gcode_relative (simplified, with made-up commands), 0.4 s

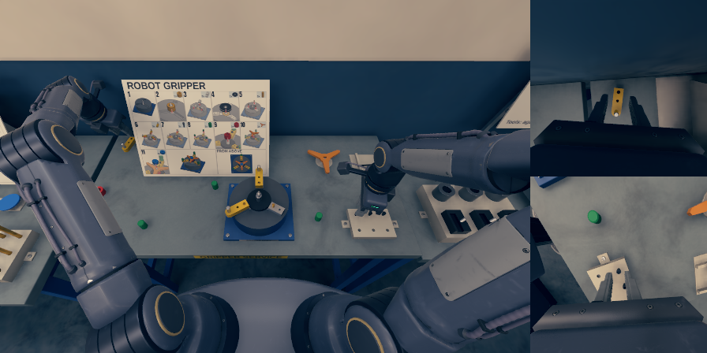R 354 -268 61, 0 0 -100, 96 -26 0, 21. L 655 501 64, 34 -5 -94, -16 -99 0, 38. Base. Head 0 54. Camera 46 1 647, 58 0 -81, 0 -100 0

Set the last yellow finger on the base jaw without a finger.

T2 G91 G1 X0.1 Y0.3 Z-25.1 A0.0 B0.1 C-1.3 S37.8
